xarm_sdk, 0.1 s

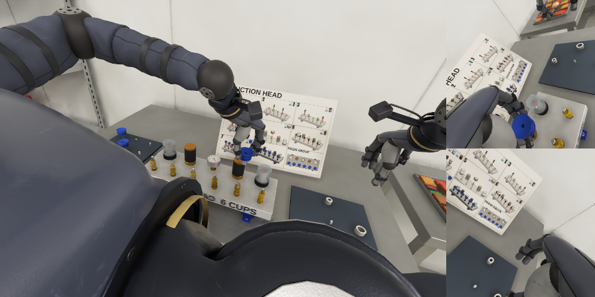R 489 -443 206, 0 0 -100, 100 -2 0, 52, tips 15 13 124, 24 80 126, 6 80 126, -10 40 66, -21 39 60. L 467 -138 187, 0 0 -100, -80 61 0, 30, tips 15 -23 124, 24 -67 125, 6 -68 125, -10 -43 55, -22 -42 51. Base. Camera 20 -189 489, 81 21 -55, 30 -95 8
right.set_servo_cartesian([489.4, -442.8, 206.2, 180.0, 0.0, 88.7])
right.set_gripper_position(458)
right.move_thumb(15.3, 13.1, 124.3)
right.move_index(23.7, 79.8, 125.7)
right.move_middle(6.1, 79.8, 125.6)
right.move_ring(-9.9, 40.0, 65.8)
right.move_little(-21.5, 39.2, 59.9)
left.set_servo_cartesian([466.9, -138.4, 187.3, 179.9, 0.1, -127.3])
left.set_gripper_position(266)
left.move_thumb(14.7, -22.6, 124.1)
left.move_index(23.7, -67.4, 125.3)
left.move_middle(6.2, -67.8, 124.9)
left.move_ring(-10.5, -42.7, 55.4)
left.move_little(-22.1, -42.2, 50.5)
base.move(0.0, 0.0, 0.0)

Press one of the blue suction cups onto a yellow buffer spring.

right.set_servo_cartesian([489.2, -442.9, 206.4, 180.0, -0.1, 88.7])
right.move_thumb(15.5, 12.7, 124.3)
right.move_index(23.7, 79.5, 125.7)
right.move_middle(6.1, 79.4, 125.6)
right.move_little(-21.7, 39.1, 59.3)
left.set_servo_cartesian([448.9, -185.9, 176.2, 180.0, -0.1, -130.3])
left.set_gripper_position(134)
left.move_thumb(16.2, -36.4, 121.1)
left.move_index(22.4, -59.3, 123.3)
left.move_middle(6.2, -62.4, 123.2)
left.move_ring(-10.2, -42.5, 55.5)
left.move_little(-21.5, -41.7, 50.9)
base.move(0.1, 0.0, 0.0)
